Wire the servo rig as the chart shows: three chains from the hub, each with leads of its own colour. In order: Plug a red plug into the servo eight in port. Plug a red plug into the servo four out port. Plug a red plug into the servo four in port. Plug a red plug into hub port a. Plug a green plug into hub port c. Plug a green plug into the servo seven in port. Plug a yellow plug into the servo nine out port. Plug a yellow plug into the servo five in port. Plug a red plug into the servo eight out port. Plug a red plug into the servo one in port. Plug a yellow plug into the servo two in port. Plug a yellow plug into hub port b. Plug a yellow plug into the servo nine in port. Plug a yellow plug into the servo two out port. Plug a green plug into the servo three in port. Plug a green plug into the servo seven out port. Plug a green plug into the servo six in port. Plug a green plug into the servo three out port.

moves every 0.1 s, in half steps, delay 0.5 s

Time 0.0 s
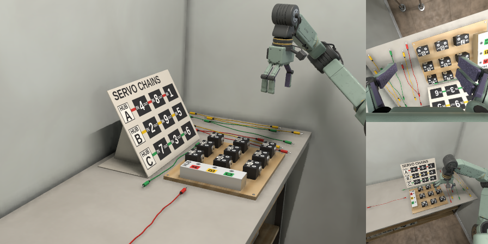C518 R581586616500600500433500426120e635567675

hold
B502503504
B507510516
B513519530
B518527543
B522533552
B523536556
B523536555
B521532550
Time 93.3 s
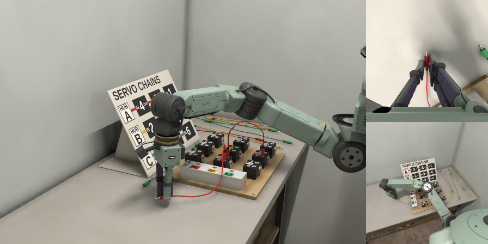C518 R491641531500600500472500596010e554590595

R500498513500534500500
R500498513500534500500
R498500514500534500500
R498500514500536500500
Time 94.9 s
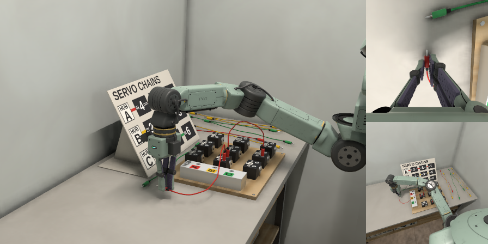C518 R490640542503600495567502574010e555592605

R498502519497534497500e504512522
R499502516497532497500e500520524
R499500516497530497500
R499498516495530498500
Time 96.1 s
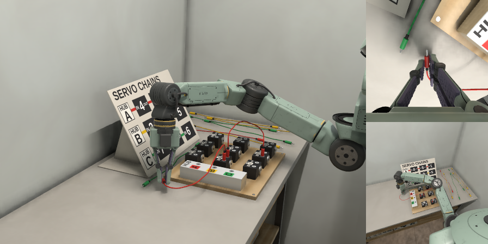C518 R488640555500598483600501505010e560592620

R499500507496512500500
hold
R500500500
hold
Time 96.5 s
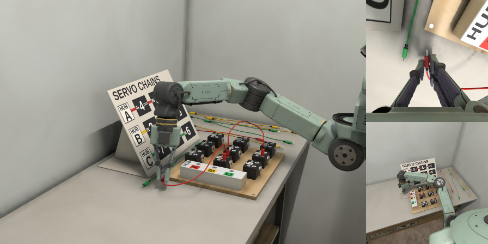C518 R488640558496598478599502489010e563592624

hold
hold
R500500504498508501500
R498502510495518503500
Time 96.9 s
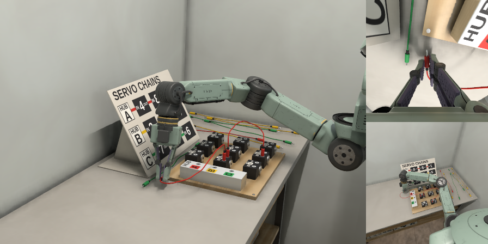C518 R488640560493597476598501479010e564592627

R500502513494520501500
R501500513494518501500
R502502510494518501500
R502504510496518500500
R503512507
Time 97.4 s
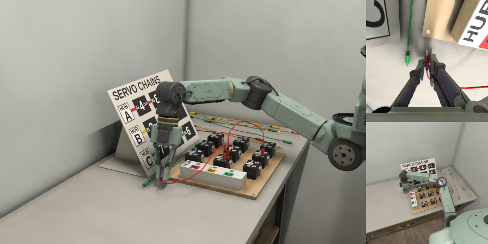C518 R487641560492597475597501475010e565592628

R503518507500504500500
R502514504
hold
hold
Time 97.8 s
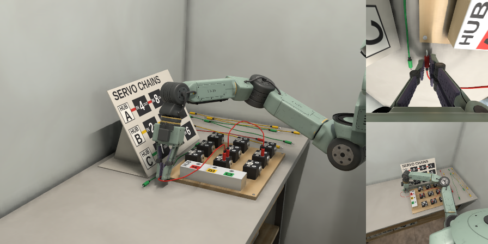C518 R488641563487595472591500459010e569591633

R502500504
R502500510497498499500
R503500512
R503502512
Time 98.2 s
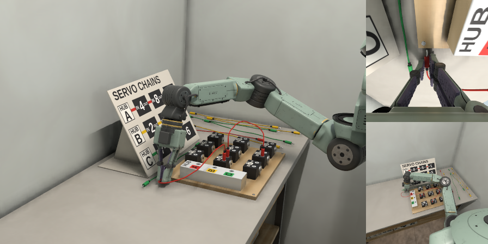C518 R488644564487595472591500458010e569592634

R503500505502500499500
R503500505504500498500
R503498505505500497500
R503494507507502497500
R504492509511502495500
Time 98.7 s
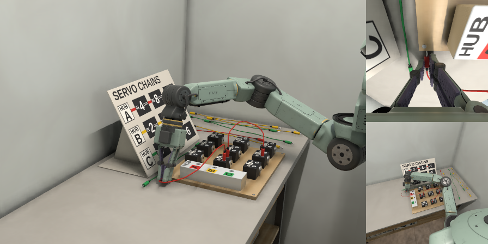C518 R489644566487595471591500459010e570592636

R505490511513500494500e493492481
R503490512513500494500
R503492512513502494500e488500483
R504492514515502493500
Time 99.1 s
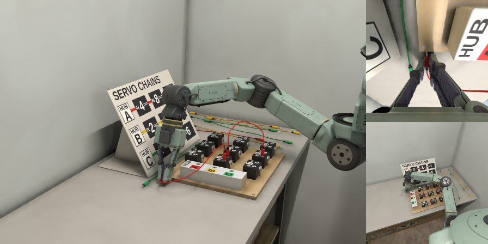C518 R489644566488595472591500459010e570592635

R504494514515500493500e488502483
R503494512515500493500
R505494511513500494500
R505494511513500494500
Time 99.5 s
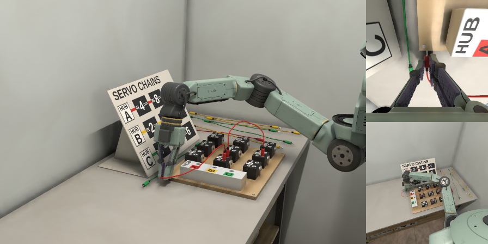C518 R489642566491597479591500459011e568591631

R505496511513500494500
R504498509513500494500
R504500509511500495500
R501500506507500497500
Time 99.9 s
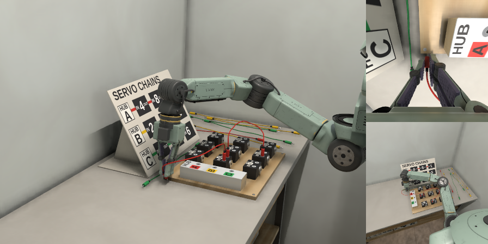C518 R490640569495599487591499458011e566591629

hold
R501502502
hold
hold
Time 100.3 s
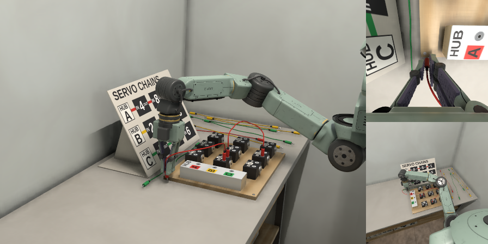C518 R491639571499600497591499458010e565588624

R499500498
R498496496500500500495
R498486496
R498476496
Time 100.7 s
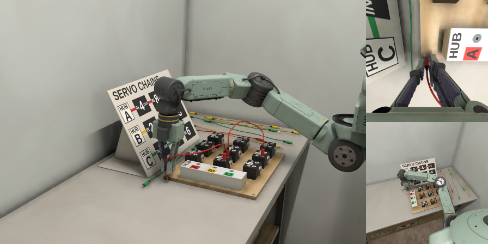C518 R491639571500600499591499458010e564588623

R500468496
R501466497
R504462500
R513458500502498499500
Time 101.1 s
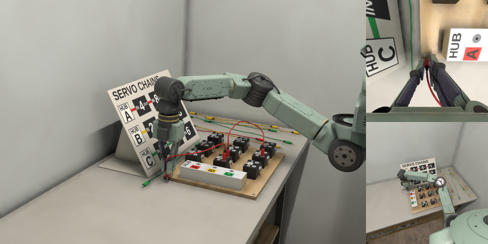C518 R491638571500600499591499458010e564587623

R521460503
R530468508499498503500e517492523
R543478513495498503500e524506548
R558486517492498502500
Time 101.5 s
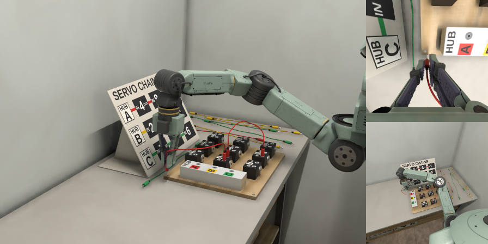C518 R491631570500600499591499458010e565584621

R566488518492498502500
R568490519492498502500e550500561
R559492514492500502500
R547496511492500502500
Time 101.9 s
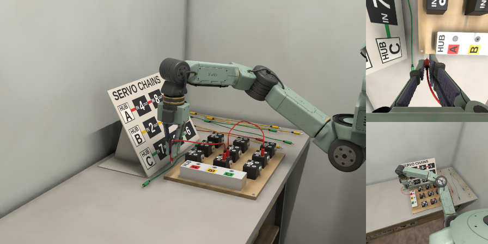C518 R497623571499600499592501460010e569582626

R531500506494498501500
R514504502494498501500
R503516501
R501528502
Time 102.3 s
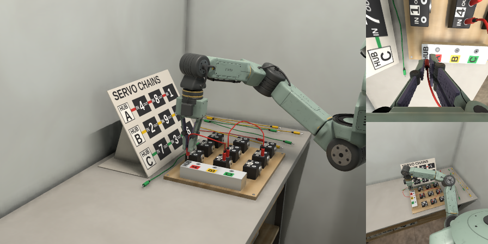C518 R509621575496600494592501461010e577581636

R501524502
hold
R500502500
hold
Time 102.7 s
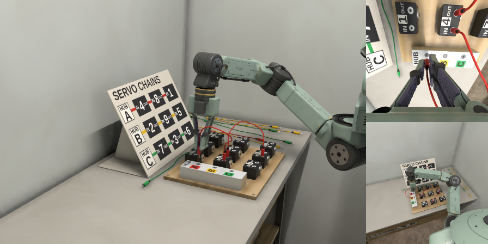C518 R516621576495599489592500461010e584583643

hold
hold
R498500496
R497500493
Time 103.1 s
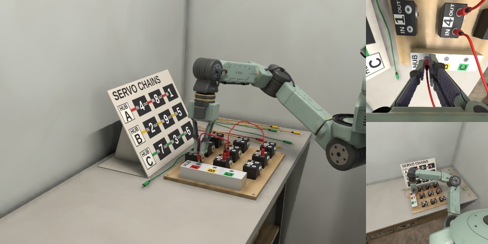C518 R516625577495599488592500461010e584584644

R497502495
R497504499
R498506501
R500506500
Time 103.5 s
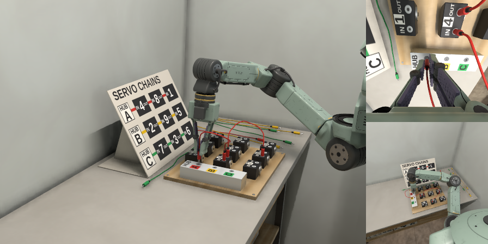C518 R516625577495599488592500461010e583584644

R502508499
R502512499
R501514497
R501518497
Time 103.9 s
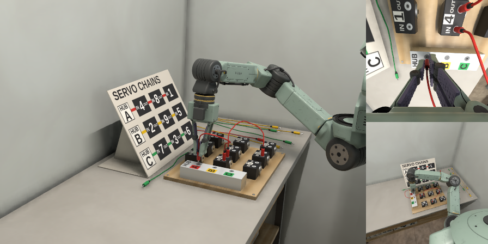C518 R515626576495599489592500461010e583584643

hold
R500518500
hold
hold
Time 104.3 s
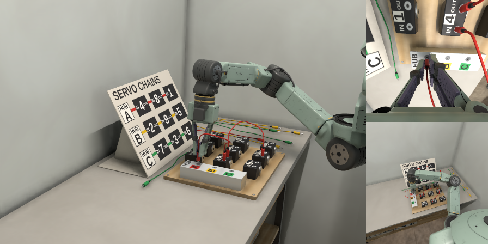C518 R515626576494599488592501461010e583584644

hold
R500510500
R500514500
R500520500
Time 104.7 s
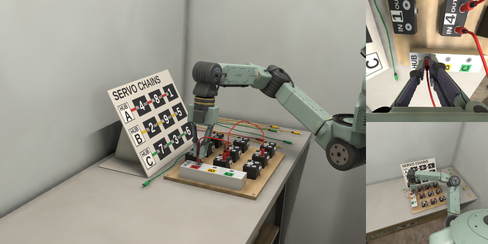C518 R516628576495599489592500461010e583585644

R500524500
R500526500
R498526501
R499522498
hold
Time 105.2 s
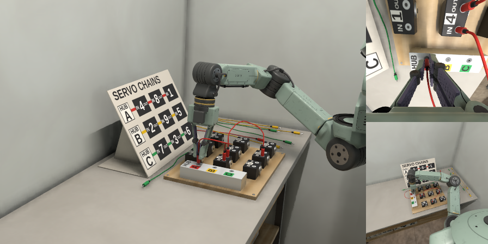C518 R516628576494599488592501461010e583585644

hold
R499512498
R499502498
R499500498
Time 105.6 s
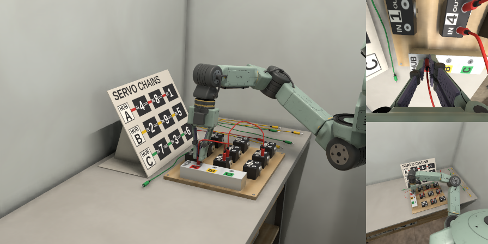C518 R516629576494599488592501461010e583586645

hold
hold
hold
R499502498500500500514
R499502498500500500512
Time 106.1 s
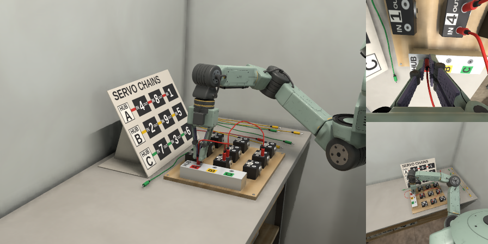C518 R516629576495599488592500461010e583586644

hold
hold
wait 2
R500500500500500500478
hold
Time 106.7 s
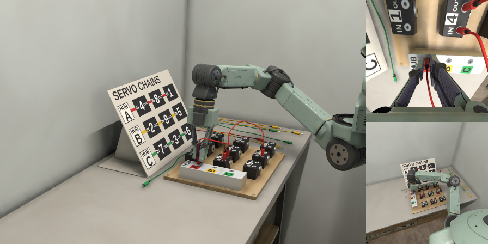C518 R515630576495599488592500461015e583586644

hold
hold
hold
hold
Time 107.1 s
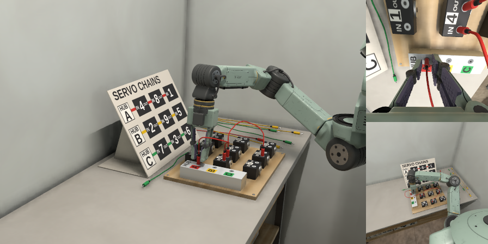C518 R515630576495599488592500461021e583585644

hold
hold
hold
R502500499
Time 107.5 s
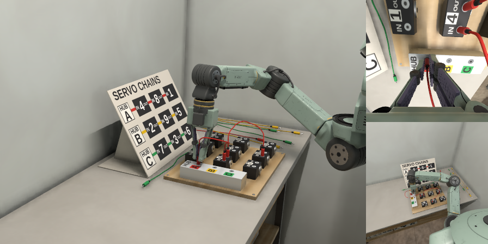C518 R515630576495599488592500461010e583585644

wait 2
R502504499
R502508499
R502512499
R502516499
hold
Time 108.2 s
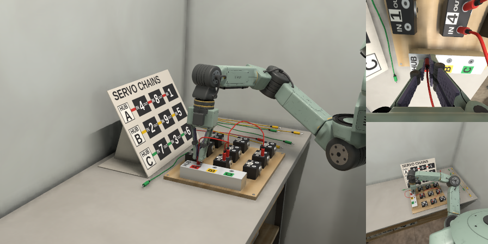C518 R515630576494599489592501461009e583585644

R502516499
hold
hold
R502508499
R501502497501500497514
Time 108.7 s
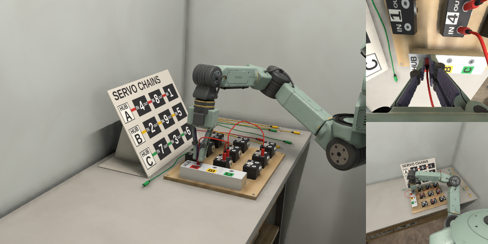C518 R515630576494599488592501461009e583586645

R501500497501500497513
hold
hold
hold
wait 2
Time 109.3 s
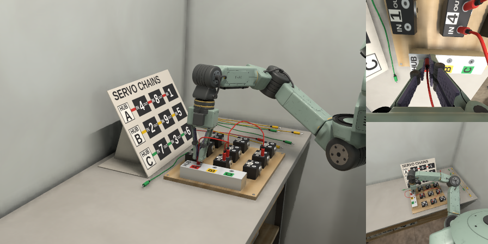C518 R515630576494599489592501461011e583585644

hold
R499484503e500502500
R499468503
R500460500
R502460499
R502462499502498499500
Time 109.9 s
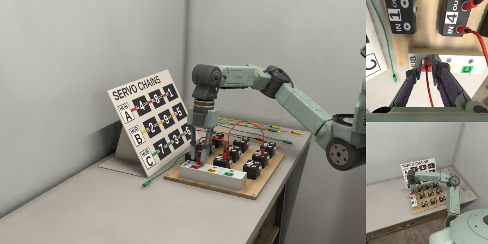C518 R515630575495599489592500461022e583585644

R499462498504494498500
R497456497508490498500
R495454498512486497500
R493460499514484496500
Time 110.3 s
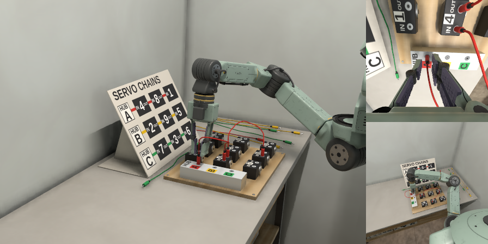C518 R515624576495599489592500461022e583584643

R492470497513484494500
R494484496509482496500
R494496496504478500500
R494502496501476502500
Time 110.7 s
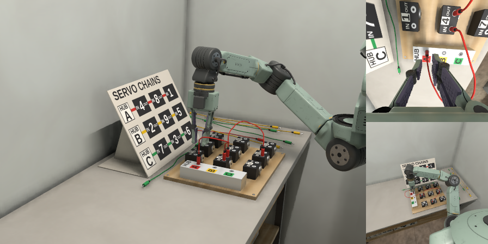C518 R515614575496600493594501466022e581578637

R494502496500474500500
R494500496500474500500
R493500494500474500500
R493500494500472500500
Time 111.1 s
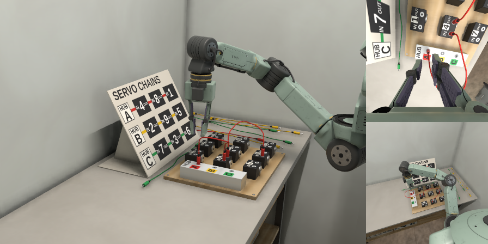C518 R514608575500600500598500480022e578576631

R493500494500472500500
R493500494500470500500
R493500494500470500500
R493502494500470500500e485514496
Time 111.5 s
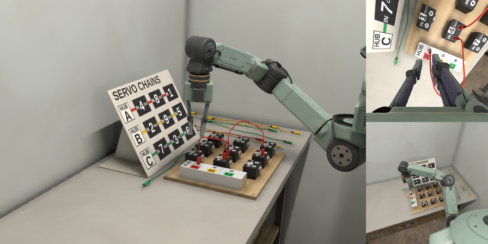C518 R512608574500600500600500499022e576578630

R493500494500468500500
R493500494500466500500
R493500494500466500500
R491500495501466502500
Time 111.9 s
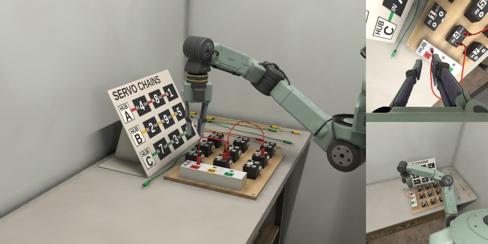C518 R511608573500600500598500518022e574579629

R491500495501464502500
R493500494500464500500
R491500495500464500500
R490502493500464500500
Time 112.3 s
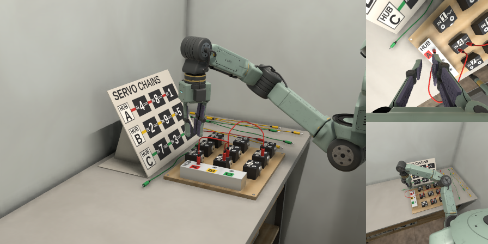C518 R509608571500600500590500545022e570582628

R490500492500462500500
R490500492500462500500
R490500492500464500500
R489500494500464500500
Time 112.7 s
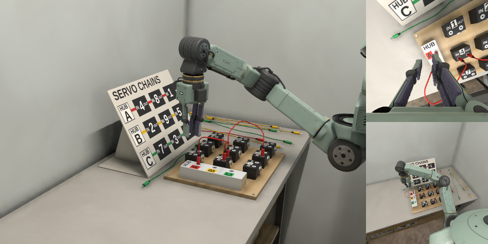C518 R508608570500600500577500564022e569583626

R486500493500462500500
R486502493500462500500
R483502492500464500500
R483504492501464502500
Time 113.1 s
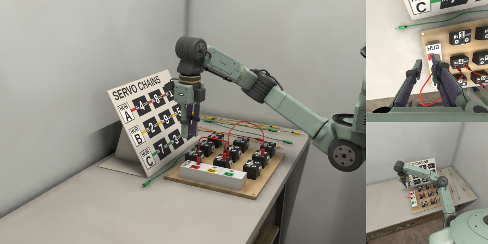C518 R505608569500600500552500585022e566585623

R484504494501464502500
R483504492500464500500
R481506493500464500500
R481508493500466500500
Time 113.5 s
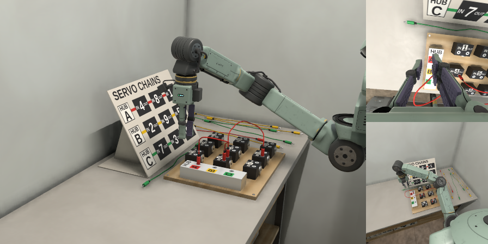C518 R502609567500600500529500596022e564587621

R481508493500466500500
R481508493500466500500
R480510494501466502500
R480510494501470502500
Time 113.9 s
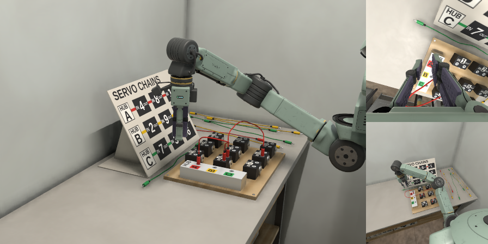C518 R499609566500600500502500600022e561588617

R480510494500470500500
R480508496498470501500
R480508496498474501500
R488506497500484500500
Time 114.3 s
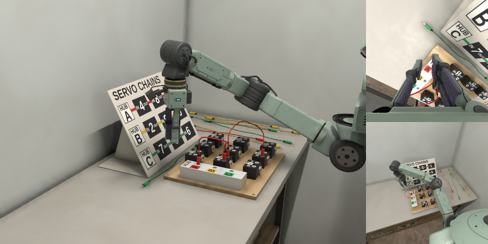C518 R494611564500600500473500596022e559590613

hold
hold
hold
R493504499501488502500
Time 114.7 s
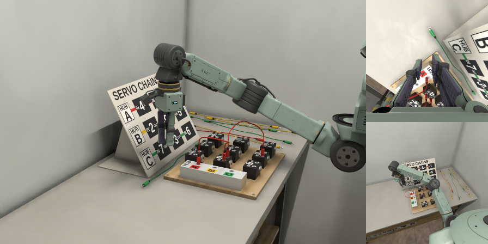C518 R490613563500600500452500588022e557591609

R483510497501478502500
R480512494500474500500
R480512496500474500500
R483510497500476500500
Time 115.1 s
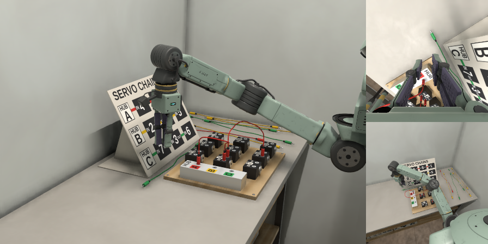C518 R489614563500600500448500585022e556591608

R483510497500476500500
R481512498500478500500
R479516498500478500500
R477524502501480502500
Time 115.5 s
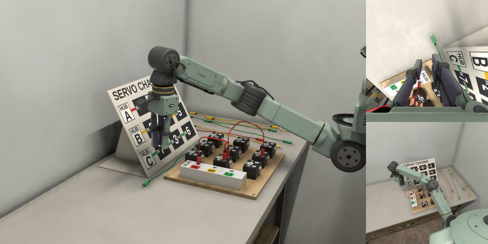C518 R485616562500600500435500576022e555592605

R475530503501480502500
R478536504500480500500
R483538501500482500500
R490538502500488500500
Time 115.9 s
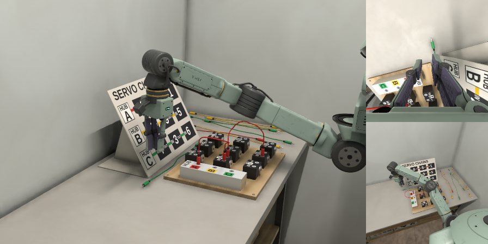C518 R481618562500600500423500563022e553594601

R497536499500492500500
R500536500
R500536500
R500524500
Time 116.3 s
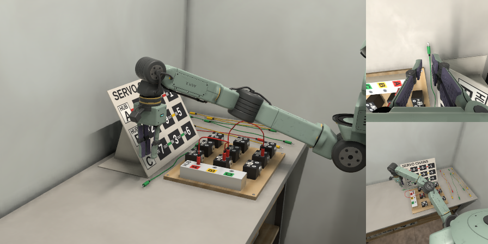C518 R477624562500600500415500552022e552596599

hold
hold
R500500500
R500502500
